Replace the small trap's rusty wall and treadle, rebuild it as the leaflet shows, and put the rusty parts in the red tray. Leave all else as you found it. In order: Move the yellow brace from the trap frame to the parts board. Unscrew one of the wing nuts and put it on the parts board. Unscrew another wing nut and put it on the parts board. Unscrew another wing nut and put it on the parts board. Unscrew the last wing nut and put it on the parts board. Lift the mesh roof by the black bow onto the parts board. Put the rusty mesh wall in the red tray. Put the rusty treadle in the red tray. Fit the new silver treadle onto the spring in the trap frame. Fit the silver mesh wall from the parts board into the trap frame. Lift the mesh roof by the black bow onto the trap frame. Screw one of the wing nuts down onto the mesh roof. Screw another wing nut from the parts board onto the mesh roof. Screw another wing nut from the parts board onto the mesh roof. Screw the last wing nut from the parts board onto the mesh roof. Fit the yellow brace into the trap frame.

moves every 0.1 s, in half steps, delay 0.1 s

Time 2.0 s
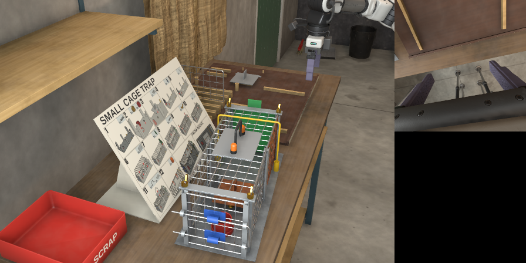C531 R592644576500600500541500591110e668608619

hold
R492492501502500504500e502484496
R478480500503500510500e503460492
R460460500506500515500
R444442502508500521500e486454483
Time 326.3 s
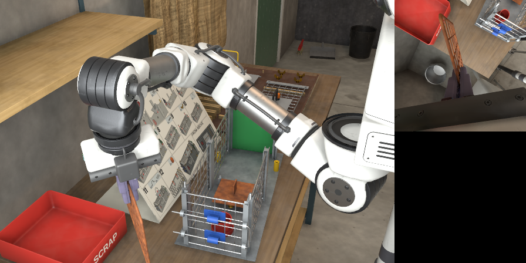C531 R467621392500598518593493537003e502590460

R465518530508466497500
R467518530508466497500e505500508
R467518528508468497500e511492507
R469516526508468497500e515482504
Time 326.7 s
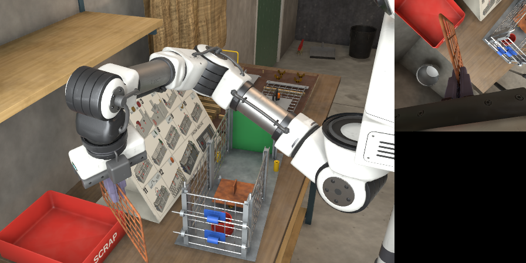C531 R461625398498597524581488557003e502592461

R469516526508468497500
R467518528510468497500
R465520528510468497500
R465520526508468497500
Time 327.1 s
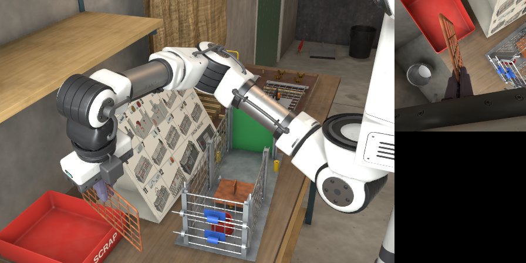C531 R454628404494596529566482573003e504591462

R465518526508468499500
R465518526508468499500
R463518526510470497500
R459520529515478492500
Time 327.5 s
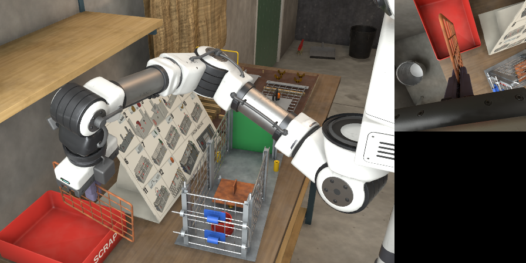C531 R447633410488594532547477585003e503594464

R455522533521488488500
R452524535527496485500e475492458
R450524536529500485500e476478446
R447522534531502485500
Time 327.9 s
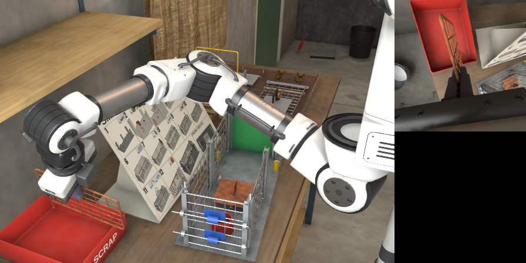C531 R437637417494589545537460584003e500594459

R447520534531502487500
R449522532527502487500
R453520527525500487500e472510445
R464514520519500490500
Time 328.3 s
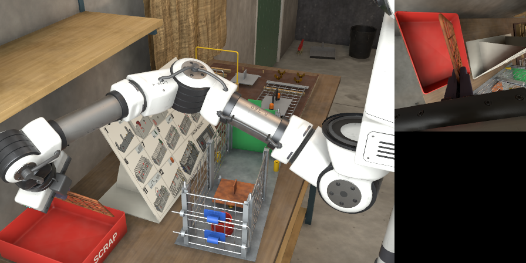C531 R427642424504578562533440573003e493594448

R477508513513500495500e488500465
R489504507
hold
hold
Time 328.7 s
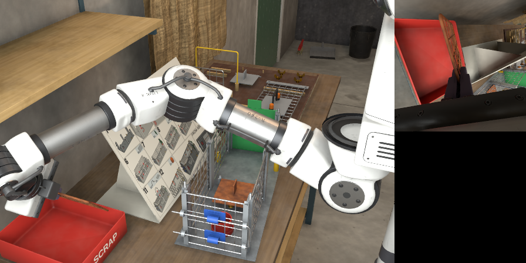C531 R422644426508573568530433568003e490595440

R500500500502500500500
hold
hold
R498508502502502498500
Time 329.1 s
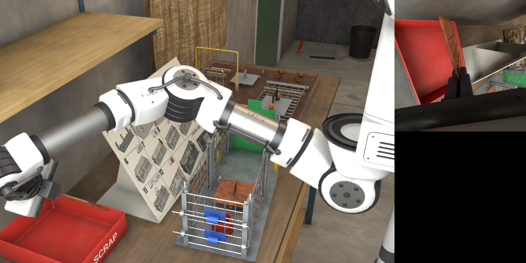C531 R422644426508573568530433568003e490595440

R494518505503504494500e490510485
R491534507505508489500e485516471
R487542509505510487500
R489546511507510487500e482530460
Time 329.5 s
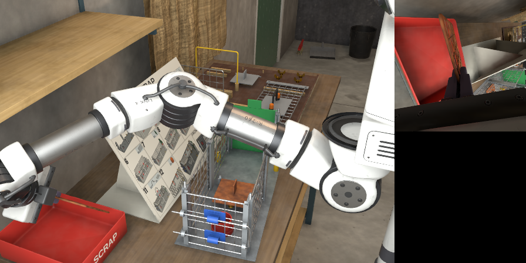C531 R421648427514571569529430565003e488597437

R491548511507510487500e481530458
R493546509505508489500
R495546509503508492500
R495544511503506494500
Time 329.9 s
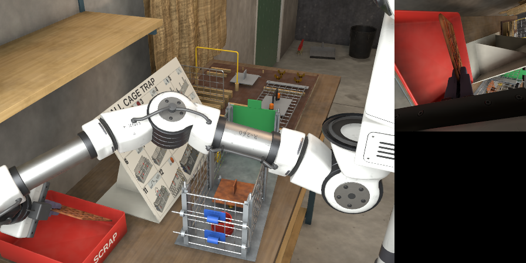C531 R419658429525567570527425561003e484604429

R497540508501506494500e490528481
R498530504502504496500
R498520502502502498500
hold
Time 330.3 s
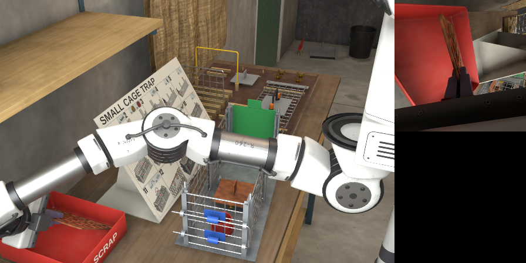C531 R419666431530564570526424559003e482610426

R500504500500500498500
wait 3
R500500500
R500502500
R500504500
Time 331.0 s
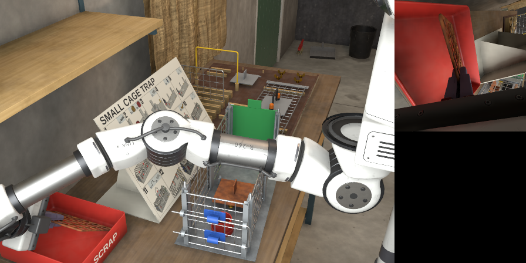C531 R419667431531564570526423559003e482611425

R500506500
R500506500
R500506500
R502504500
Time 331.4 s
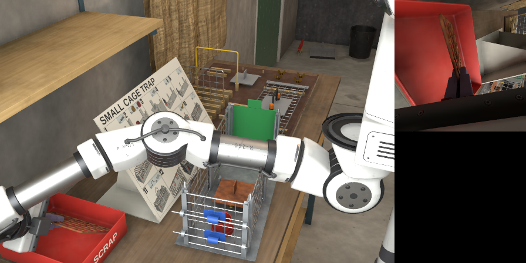C531 R418668431531564570526423559003e482612425

R502506500
R500506500
R500506500
R500506500
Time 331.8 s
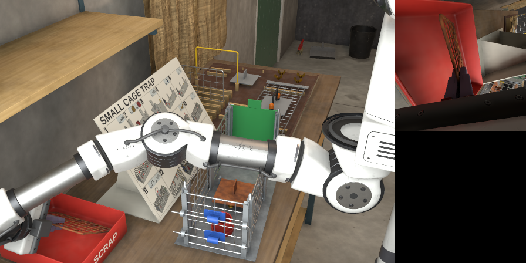C531 R419669431531564570526423559003e481613425

R500500500
hold
hold
hold
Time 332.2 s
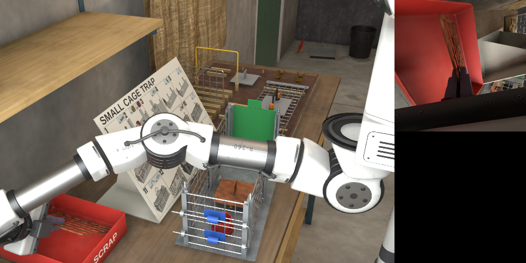C531 R419669431531564570526423559003e481613425

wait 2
R500500500500502500540
R500500500500502500540
R500500500500500500540
R500500500498500500540
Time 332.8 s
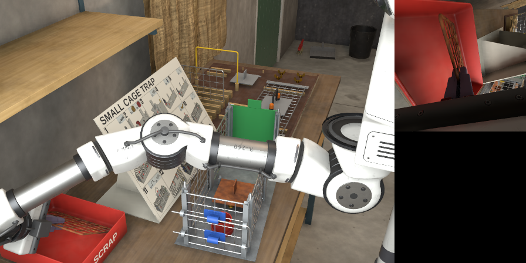C531 R419669431531564570526423558017e481613425

R500500500498500500540
R500500500500500500527
hold
hold
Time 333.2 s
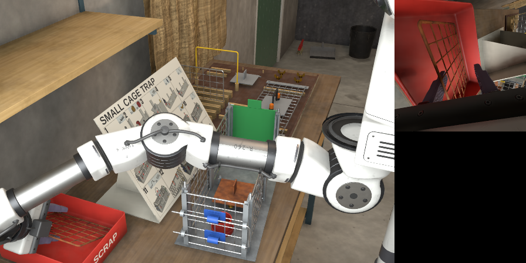C531 R419669431531564570526423559061e481613425

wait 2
R500496498
R497494492
R495490487
R494488483
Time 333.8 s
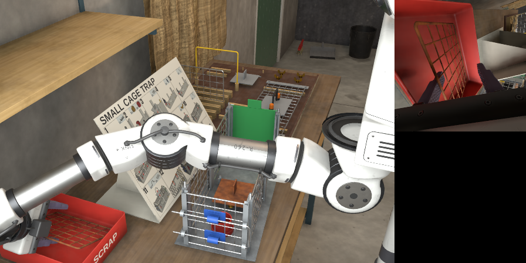C531 R418669430531564570526423559066e481613424

R492486481e499494474
R492486481
R490486483
R490488485e501500470
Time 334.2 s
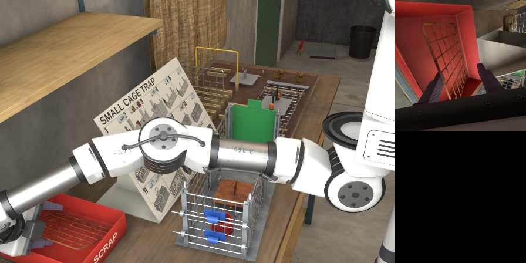C531 R417666427531564570526423559066e481612419

R490488483
R492484481
R494486481e501500468
R494488485
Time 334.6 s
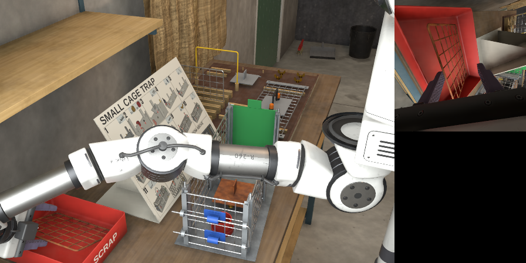C531 R415663423531564570526423559066e481613413

R495490489
R497492492
hold
hold
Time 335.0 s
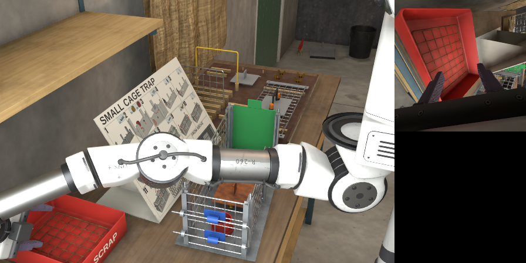C531 R414661421531564570526423559066e481613409

hold
R510494499494498505460e507458529
R526488497489496511460
R546476497482494516460
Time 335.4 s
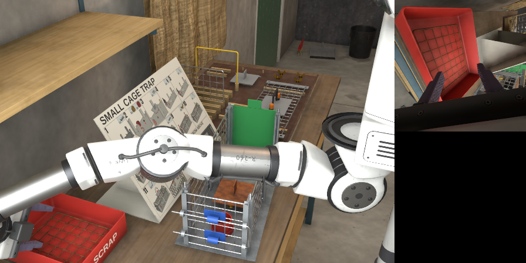C531 R415660420529566569527425561066e481611410

R557472492476494519500
R565468489472492521500e554414613
R567466489472494523474e557440619
R566466493474502519500e550468611
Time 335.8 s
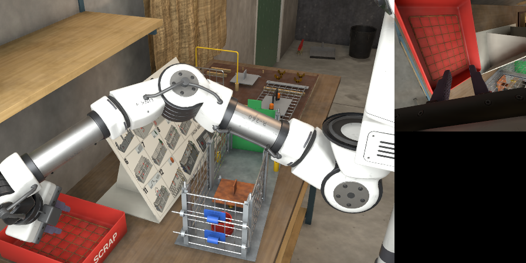C531 R427655419515580559533440573028e490590431

R562466495473512515500e543490600
R558472498473520511500e540506590
R557474502471524511500e542512586
R559472504471524509500e543516584
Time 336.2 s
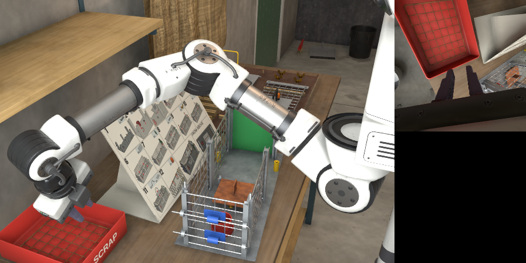C531 R439649418509590543545458579024e499586451

R559472506473524509500
R559474506473524509500e552506571
R557474504473524511500e550524573
R559474506473524511500
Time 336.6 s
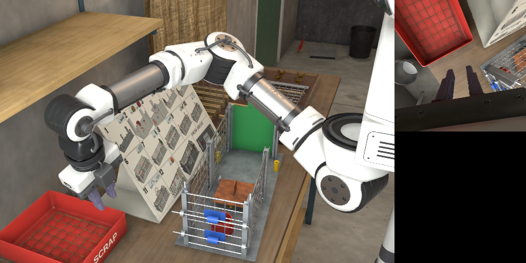C531 R452643418507597523561477576024e510587467

R558476512473524509500
R558476514475524509500
R556478514477524509500
R559484524485528506500
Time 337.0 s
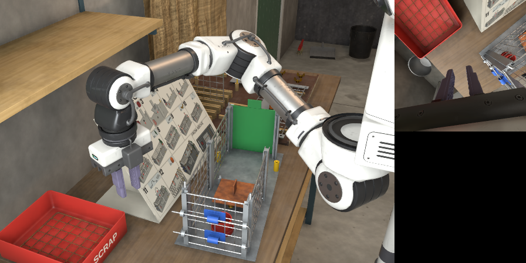C531 R463638420501600505574496567024e523591481

R562488537492534501500
R565492547498536498500
R564496551500536498500
R562498554500536500500
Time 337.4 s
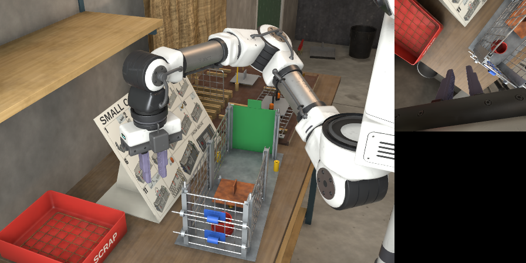C531 R476636428500600500587500549024e539591489

R560498554500536500500
R560498554500536498500
R560498556500536498500
R560496556500536498500
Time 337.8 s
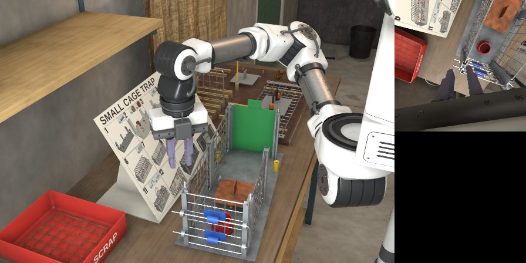C531 R489635439499600499597501525024e557591494

R562496556500536498500
R562498556500536500500
R560498556500538500500
R558500554500536498500
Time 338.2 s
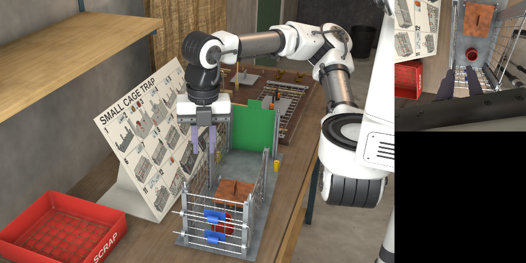C531 R502635450499600499600501499024e576593496

R558500550500536498500
R553506547502534498500
R549512547502530500500e576508482
R541528548500518500500e570508478
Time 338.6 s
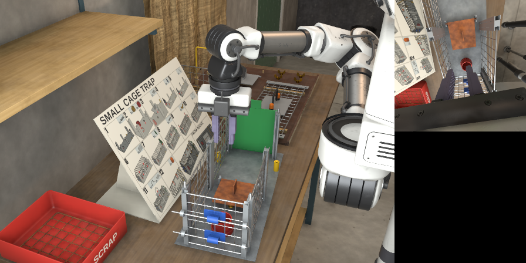C531 R513635460500600500597500474024e594595494

R533540547
R520540536
R511532523
R505518511
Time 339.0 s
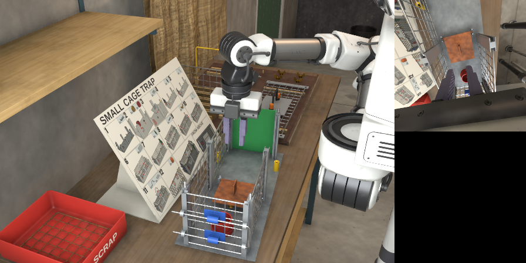C531 R519643469499600499595500469024e605600491

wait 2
R500500500
R500502500500502500496
R500510500
R500520500
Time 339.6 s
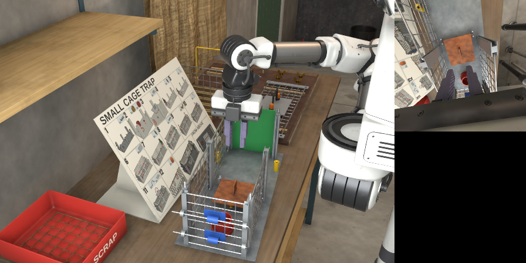C531 R520644469500600499595500469024e607601491

R500532502502500500506
R502542504
R504548504
R502550504
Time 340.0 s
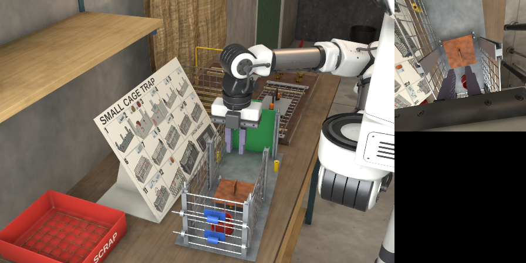C531 R520650470500600500595500468020e607604492

R500548502
R500548500
R502544500
R500540500
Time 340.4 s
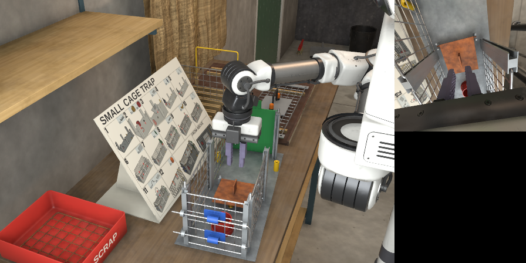C531 R520661470500600500595500468020e608609493

R500530500
R500520500
R502510500
hold
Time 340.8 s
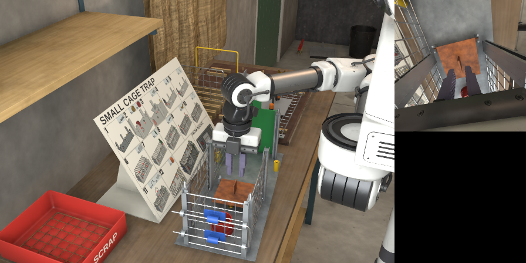C531 R521667470500600500595500468020e608612493

hold
hold
R498502500
R496506500
R496508498
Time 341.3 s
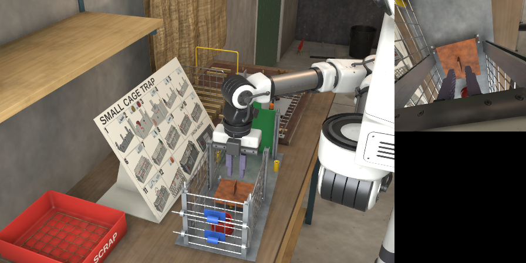C531 R521668470500600500595500468020e608612493

R498510498
R500510498
R500510500
R500512500
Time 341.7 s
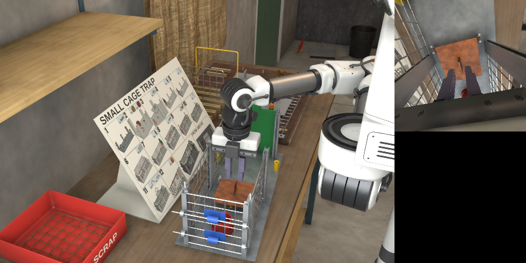C531 R520670470500600500595500468020e607613494

R500512502
R500512502
R500510500
R500510500
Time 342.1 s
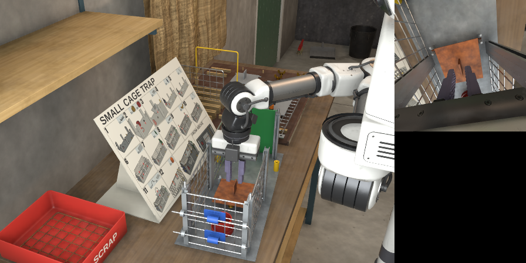C531 R520672470500600500595500468020e607614494

R500510500
R500512500
R500512500
R500510500
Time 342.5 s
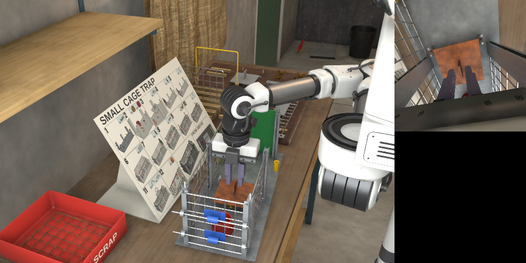C531 R520675470500600500595500468020e607615494

R498510500
R498510500
R500510500
R502508500
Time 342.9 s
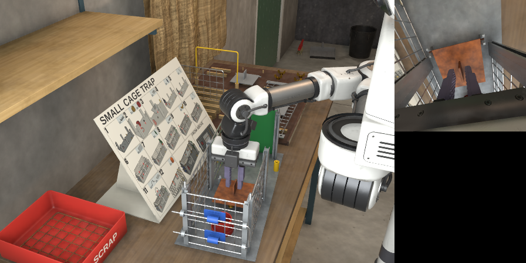C531 R520677470500600500595500468020e607616495

hold
hold
hold
R500500500500500502480
hold
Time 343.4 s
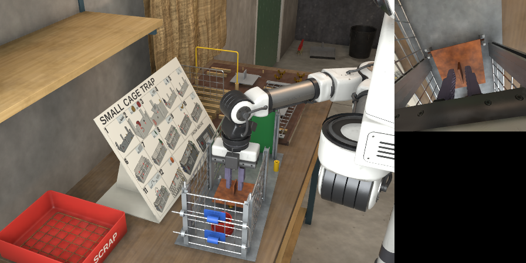C531 R520677470500600500595500468020e607616495

hold
hold
hold
hold
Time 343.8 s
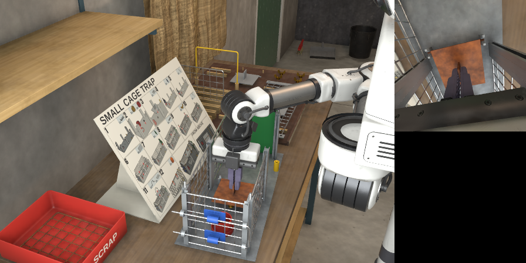C531 R520677470499600500595501468004e608617494

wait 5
R500496500
R500494500
R500492500
R500492500
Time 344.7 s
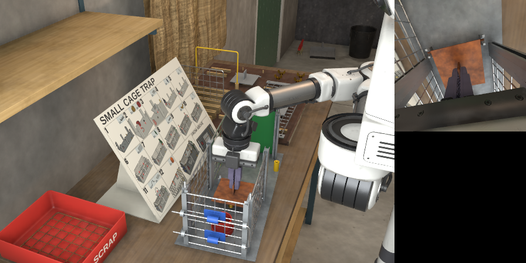C531 R520677470499600500595501468003e608616494

R500492500
R500492500
R500492500
R500492500
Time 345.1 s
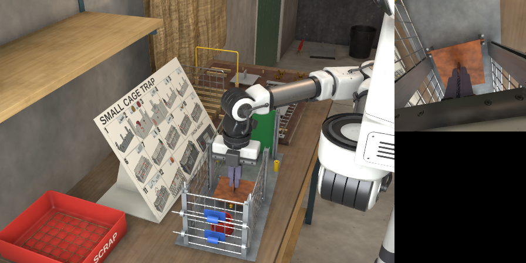C531 R520675470499600500595501468003e608616494

R500494500
R500494500
R500492502
R500492502
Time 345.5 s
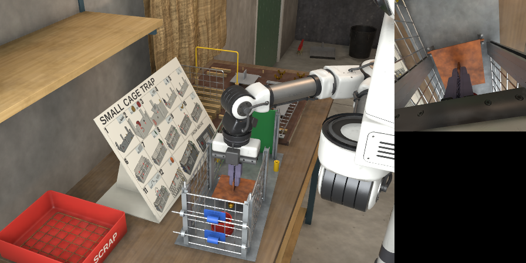C531 R520674470499600500595501468003e608615494

R500492500
R500494500
hold
hold
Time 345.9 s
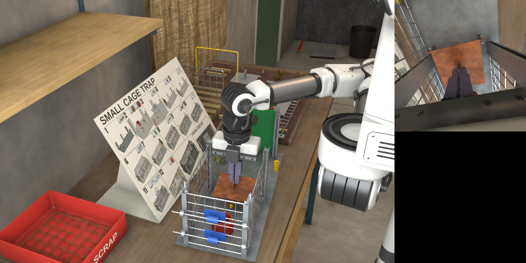C531 R520673470499600500595501468003e608614494

hold
R500494498
R500488498
R498480500
R498476502
